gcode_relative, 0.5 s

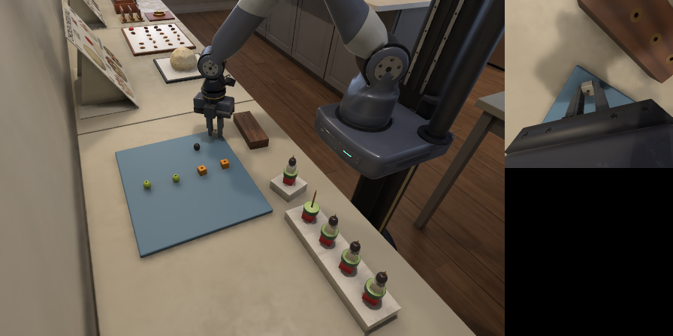R 449 -202 28, 0 1 -100, -77 64 0, 19. Base. Camera 714 554 590, -35 -66 -66, -90 43 5

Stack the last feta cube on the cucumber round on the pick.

G91 G1 X-0.8 Y5.4 Z42.4 A0.0 B0.1 C-0.5 S15.7
